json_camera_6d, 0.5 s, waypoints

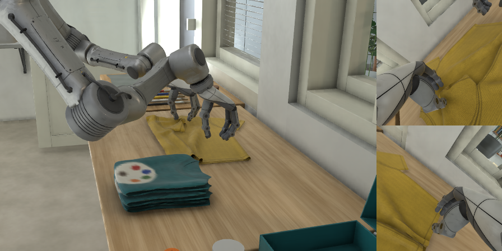R 78 22 1313, -11 95 30, 96 2 29, 29, tips 15 29 134, 25 73 135, 7 73 135, -11 74 132. L -18 -32 1608, -1 94 33, -100 -4 7, 29, tips 15 -28 134, 25 -73 135, 6 -73 135, -11 -74 131. Base. Camera 532, 1 -94 -33
{"right": {"position": [0.078, 0.022, 1.313], "rotation": [-0.272, -0.319, 0.908, 0.956, 0.015, 0.292], "gripper": 0.029, "thumb": [0.015, 0.029, 0.134], "index": [0.025, 0.073, 0.135], "middle": [0.007, 0.073, 0.135], "ring": [-0.011, 0.074, 0.132]}, "left": {"position": [-0.018, -0.032, 1.608], "rotation": [-0.074, 0.332, -0.940, -0.997, -0.035, 0.066], "gripper": 0.029, "thumb": [0.015, -0.028, 0.134], "index": [0.025, -0.073, 0.135], "middle": [0.006, -0.073, 0.135], "ring": [-0.011, -0.074, 0.131]}, "base": [0.000, 0.000, 0.000]}

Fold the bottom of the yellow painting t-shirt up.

{"right": {"position": [0.078, 0.022, 1.313], "rotation": [-0.272, -0.319, 0.908, 0.956, 0.015, 0.292], "gripper": 0.029, "thumb": [0.015, 0.028, 0.134], "index": [0.025, 0.073, 0.135], "middle": [0.006, 0.074, 0.135], "ring": [-0.011, 0.074, 0.131]}, "left": {"position": [0.001, -0.078, 1.599], "rotation": [0.082, 0.327, -0.942, -0.992, -0.061, -0.107], "gripper": 0.029, "thumb": [0.015, -0.027, 0.134], "index": [0.025, -0.073, 0.135], "middle": [0.006, -0.073, 0.135], "ring": [-0.011, -0.073, 0.131]}, "base": [0.000, 0.000, 0.000]}
